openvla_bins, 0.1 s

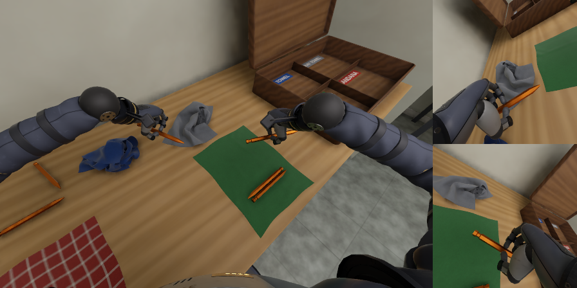R 175 -22 563, 0 62 79, -19 -77 61, 2, tips 18 34 106, 18 57 108, 7 44 64, -10 42 58, -22 41 52. L -191 -35 585, 0 61 79, -41 72 -56, 1, tips 19 -34 106, 19 -57 107, 6 -44 64, -10 -42 57, -22 -41 52. Base. Head -5 52. Camera 549, 0 -61 -79

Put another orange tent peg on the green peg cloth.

128 128 128 128 128 128 0 128 128 128 128 128 128 128 128 128 128 128 128 128 128 128 128 128 128 128 128 128 0 128 128 128 128 128 128 128 128 128 128 128 128 128 128 128 128 128 120 128 128
